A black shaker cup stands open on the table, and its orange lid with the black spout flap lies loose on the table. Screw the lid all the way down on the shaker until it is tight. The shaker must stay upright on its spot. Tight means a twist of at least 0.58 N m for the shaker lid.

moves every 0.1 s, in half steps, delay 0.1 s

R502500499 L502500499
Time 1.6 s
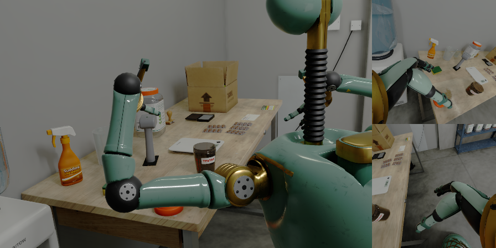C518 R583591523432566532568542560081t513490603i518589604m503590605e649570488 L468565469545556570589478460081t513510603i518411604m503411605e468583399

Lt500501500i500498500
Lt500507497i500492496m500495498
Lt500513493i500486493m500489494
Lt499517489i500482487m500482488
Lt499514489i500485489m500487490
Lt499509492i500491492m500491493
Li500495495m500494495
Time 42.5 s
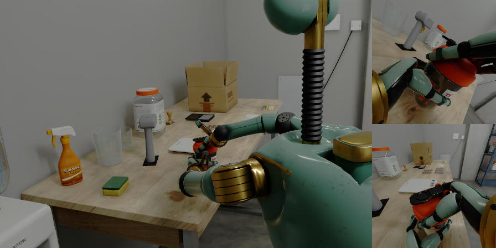C518 R511623564441566547559496581081t512495604i518597599m504596603e571585497 L511637566566517573575500433073t512507604i517420607m504422605e500613466

hold
Lt503472503i499517502m500514499
Lt502487503i500508502m500507500
R504500491 Lt500500499i500501500m500499500
Lt500500499i501500500m500498500
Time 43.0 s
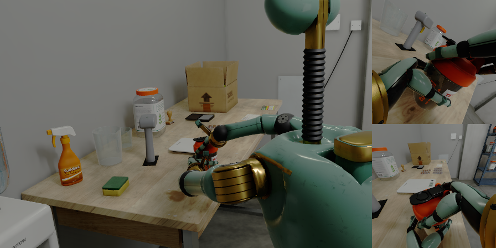C518 R511623564441566547560496580081t512495604i518597599m504596603e571586496 L511637566566517573575500433076t512509604i517418606m504422606e500613466

R506498491 Lt500501499i500499500m500497500
R508498494500488500500 Lt500503499i500497499m500496500
R509498496500470500500 Lt500508497i500490496m500487499
R513498499498448501500e568486544 L509496490500500500500t500512494i501487493m500484496
R515498499498428501500 Lt501513492i501484491
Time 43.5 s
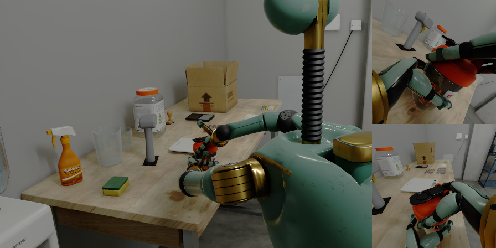C518 R511623563435566537547496588081t513495604i517597599m503596603e580582502 L511637566566517574575500434081t512514601i517413605m504413605e500613466

R515498499498432500500 Lt501505497i501489493
R511500498500452500500 Lt503498501i501498498
R507500496500466500500 Lt502495504i500502501
R505498495500470500500 Lt500495503
R503498495502470500500
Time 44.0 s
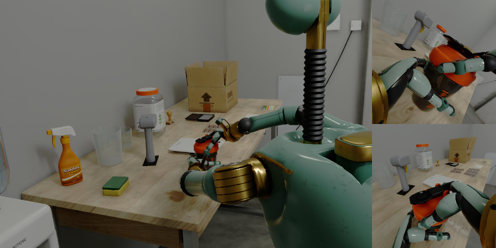C518 R512623563425567501499498600081t513495604i517597599m503596603e590583507 L512637566566517573575500433081t514519599i518403600m504404602e500613466

R505498495502470500500
R508500494502474500500
R508498494502476500500t499527502i500486504m501480503
R506498493502478500500
R505504487500484500500
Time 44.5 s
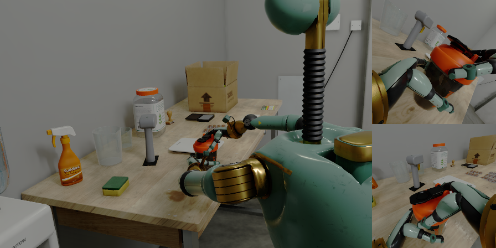C518 R512622564427566483475497597081t513494604i517597599m503595603e586594506 L512637566566517573575500433081t513517600i518404600m504403602e500613466

R506502483500492500500
R506498485
hold
hold
hold
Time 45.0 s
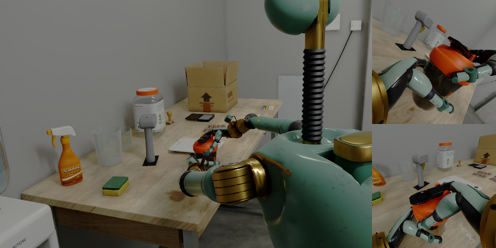C518 R512623564428566478469497595081t513494604i518597599m503595603e583594505 L511637566566517573575500433081t513517600i518404600m504403602e500613466

hold
Lt500494503i500505503m500506503
Rt498527502 Lt500493503
R507500487 Lt500493503i500506503
Lt500494502i500506502m500505501
Lt500501500i500505502m500505501
